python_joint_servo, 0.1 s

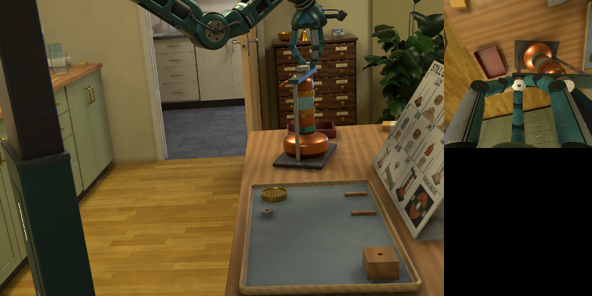R joints 7 45 78 9 -84 168, 650 -52 261, 0 0 -100, -99 -13 0, 21, tips 0 -17 152, 18 11 152, -16 9 152. Torso joints 843. Base. Camera -284 -1184 484, 46 83 -30, 86 -50 -9
arm.servo_j([0.121, 0.783, 1.360, 0.161, -1.464, 2.929])
arm.gripper.move(0.021)
arm.move_thumb(0.000, -0.017, 0.152)
arm.move_index(0.018, 0.011, 0.152)
arm.move_middle(-0.016, 0.009, 0.152)
torso.move(0.843)
base.move(0.000, 0.000, 0.000)

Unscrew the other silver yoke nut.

arm.servo_j([0.138, 0.788, 1.346, 0.250, -1.477, 2.807])
arm.gripper.move(0.005)
arm.move_thumb(0.000, -0.010, 0.148)
arm.move_index(0.008, 0.005, 0.148)
arm.move_middle(-0.004, 0.002, 0.146)
base.move(0.000, 0.000, 0.001)
